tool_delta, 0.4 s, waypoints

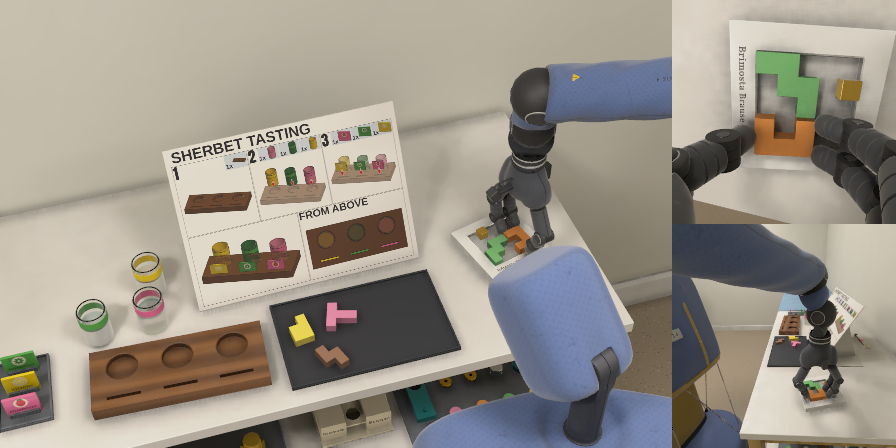R 273 1349 1296, 0 100 0, -48 0 87, 49, tips 0 -36 177, 15 36 178, -15 36 178. Base. Camera 1389, -4 71 70, 100 5 0

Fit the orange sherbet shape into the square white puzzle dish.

R500500500500500500508t500497500i500503500m500505500 B500500500
